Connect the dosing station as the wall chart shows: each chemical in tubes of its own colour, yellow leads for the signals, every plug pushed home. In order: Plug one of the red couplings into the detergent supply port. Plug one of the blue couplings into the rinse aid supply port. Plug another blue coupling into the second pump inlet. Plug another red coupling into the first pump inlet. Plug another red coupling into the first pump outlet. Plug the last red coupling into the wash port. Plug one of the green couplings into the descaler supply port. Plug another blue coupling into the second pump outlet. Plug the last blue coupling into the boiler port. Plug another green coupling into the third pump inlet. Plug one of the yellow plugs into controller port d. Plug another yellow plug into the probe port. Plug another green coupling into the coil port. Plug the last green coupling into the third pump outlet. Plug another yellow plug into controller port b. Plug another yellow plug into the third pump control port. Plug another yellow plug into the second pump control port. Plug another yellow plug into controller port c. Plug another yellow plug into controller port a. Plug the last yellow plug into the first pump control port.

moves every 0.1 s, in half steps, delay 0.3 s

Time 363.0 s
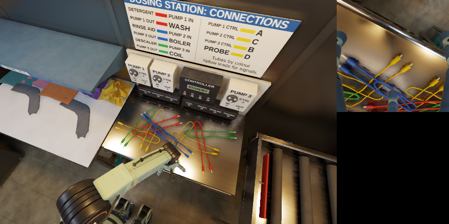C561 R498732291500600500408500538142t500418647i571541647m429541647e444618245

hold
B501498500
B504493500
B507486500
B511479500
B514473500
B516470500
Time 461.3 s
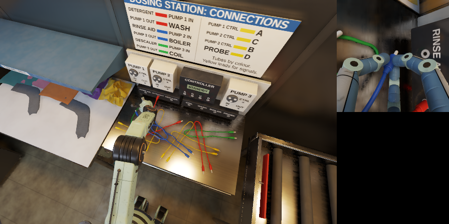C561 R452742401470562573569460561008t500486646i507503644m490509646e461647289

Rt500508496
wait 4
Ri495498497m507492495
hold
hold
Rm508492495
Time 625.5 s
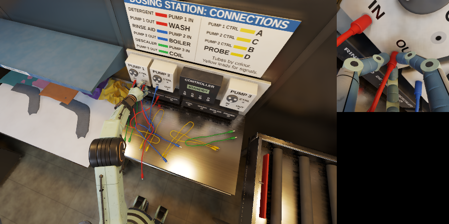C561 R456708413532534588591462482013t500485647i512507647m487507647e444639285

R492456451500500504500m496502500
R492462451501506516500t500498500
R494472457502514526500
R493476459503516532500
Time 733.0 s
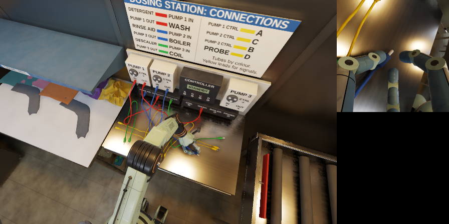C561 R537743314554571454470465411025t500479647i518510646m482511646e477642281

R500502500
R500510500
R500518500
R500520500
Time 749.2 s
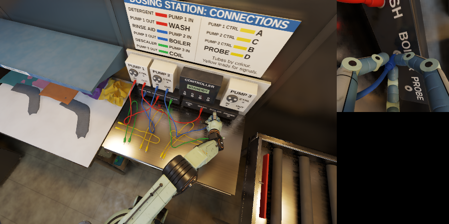C561 R572736369520537590581442506010t500485646i509505644m488507645e508656270

R501502508t500528481i468482471m534480469
R503502510
R503502512
R503502514
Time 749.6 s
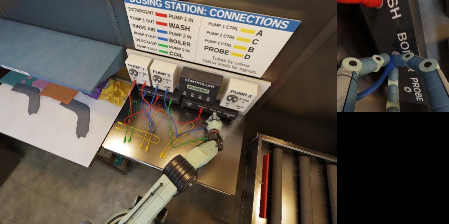C561 R572736370521535591581441505008t500486645i509504644m489507645e508657270

R504502518
R504504518
R504504520
R504504522
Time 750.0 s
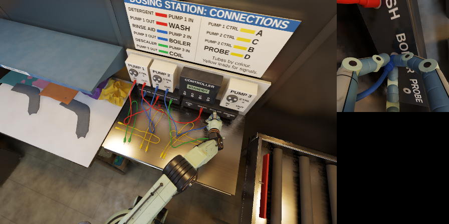C561 R572736371521535591581441505008t500486645i508504644m489506645e508658271

hold
hold
hold
R501504508t500527483i471484475m533482473
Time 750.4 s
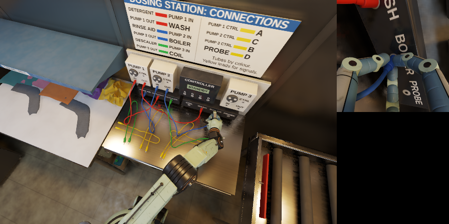C561 R572736373521535591581441505008t500486645i508504643m488506645e508659271

R500504502t500521488i477488483m527486481
R498502500t500515492i483491489m520489487
R496502498t500511495i489494493m515492492
R496502498t500508496i492496495m511494494
R496502496t500507497i494497497m509495495
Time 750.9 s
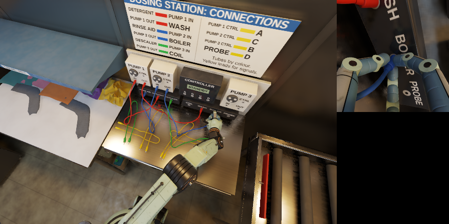C561 R572736372521535591580441505008t500486645i508504644m488506645e508659271

Rt500506498i495498498m508495497
Rt500504498i496498498m507496497
Rt500504498i497498498m506496497
Ri497498499m506496497
Ri497498499
R498494496500500500500t500501499i500499500m503498498
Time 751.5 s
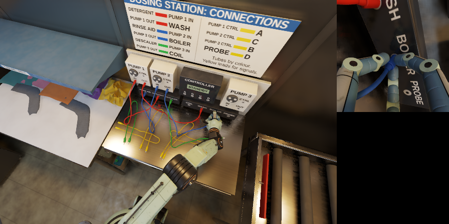C561 R572736372521535591581441505011t500485646i509506645m488508646e508658271

R496486496t500497500i505502501m498500500
R493476491t500495500i508504501m495502500
R491468487t500495500i508505501
R494464477496498498500m496502500
R497460468493496493500m498501500
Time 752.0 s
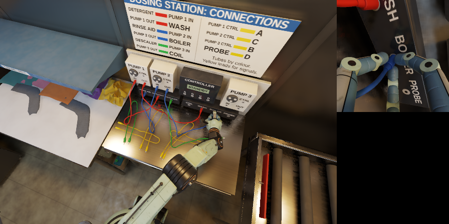C561 R571735371521535591581441505016t500483646i511506646m485509647e508657271

R501464462489492485500
R503474460484486481500
R506484454482484478500t500501500
R511488447480484478500
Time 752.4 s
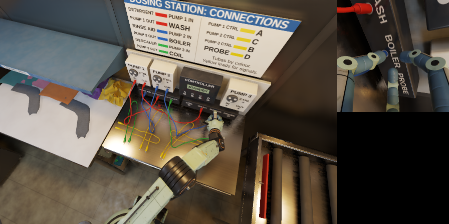C561 R570726366520538590578438508026t500478646i518510646m482510647e505649267

R513492439478484478500
R516498435478484478500
R518504435478484480500
R518510435475484482500
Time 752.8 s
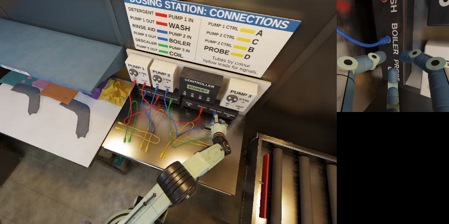C561 R572723355517547586565428526026t500479646i518511646m482510647e504642261

R515514437475486482500
R516518435475486482500
R515522441475484484500
R517528447473482484500
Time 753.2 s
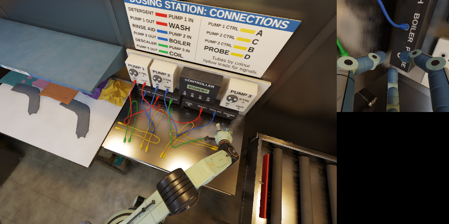C561 R575725340515559579549426546026t500479646i518511646m482510647e505637255

R514534455475480484500
R509536461475480486500
R507536468477482488500
R504538476479482488500
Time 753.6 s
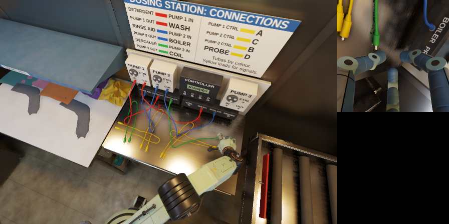C561 R579730327515571569532431565026t500479646i518511646m482510647e506636251

R504540482484486495500
R501540486490492499500
R501536492496498502500
R500528498498500502500
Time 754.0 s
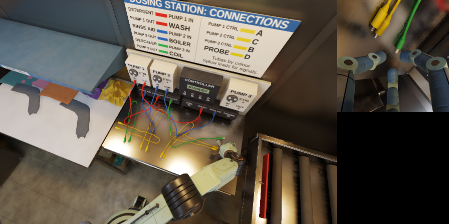C561 R580739320512580559516440578026t500479646i518511646m482510647e508638251

R500516500
hold
hold
hold
